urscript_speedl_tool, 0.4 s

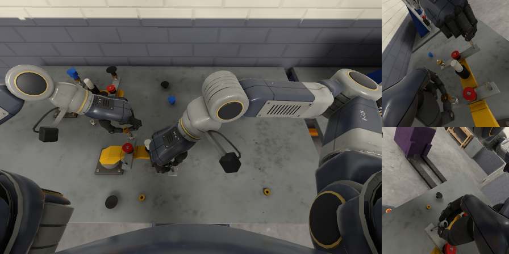R -52 421 129, -3 100 -2, -94 -4 -34, 7, tips 15 35 124, 23 59 125, 6 56 125, -10 43 56, -22 42 51. L -192 439 239, 1 100 0, -98 1 -17, 7, tips 18 -30 107, 19 -59 108, 6 -45 63, -10 -43 56, -22 -42 51. Base. Head 0 60. Camera 595, 0 87 50, 100 0 0

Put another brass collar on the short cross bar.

speedl(in_tool([0.000, -0.002, 0.013, 0.00, 0.00, 0.00]), a=5) # right
rq_move(255) # right
set_thumb([0.000, 0.000, 0.000]) # right
set_index([0.000, 0.000, 0.000]) # right
set_middle([0.000, 0.000, 0.000]) # right
set_ring([0.000, 0.000, 0.000]) # right
set_little([0.000, 0.000, 0.000]) # right
speedl(in_tool([0.002, -0.004, 0.017, 0.01, 0.00, 0.00]), a=5) # left
rq_move(255) # left
set_thumb([0.000, 0.000, 0.000]) # left
set_index([0.000, 0.000, 0.000]) # left
set_middle([0.000, 0.000, 0.000]) # left
set_ring([0.000, 0.000, 0.000]) # left
set_little([0.000, 0.000, 0.000]) # left
set_base([0.000, 0.000, 0.000])
set_head([0.00, 0.00])
